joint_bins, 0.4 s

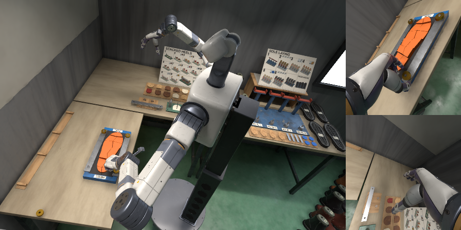R joints 72 62 -43 112 -112 94 -141, 538 -317 432, 0 0 -100, 100 0 0, 96, tips 15 -12 123, 21 106 124, 4 106 125, -13 107 122, -28 104 102. L joints 7 79 -58 129 3 -43 73, 351 295 57, 0 0 -100, -98 19 0, 29, tips 15 -17 124, 15 -77 125, 6 -44 74, -10 -41 66, -21 -39 59. Torso joints 816. Camera -39 786 1066, 22 -70 -68, -89 -43 16

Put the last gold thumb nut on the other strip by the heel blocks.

128 128 128 128 128 128 128 255 128 128 128 128 128 128 128 128 128 128 128 128 128 128 128 131 136 132 135 137 126 129 77 128 128 128 128 128 128 128 128 128 128 128 128 128 128 128 128
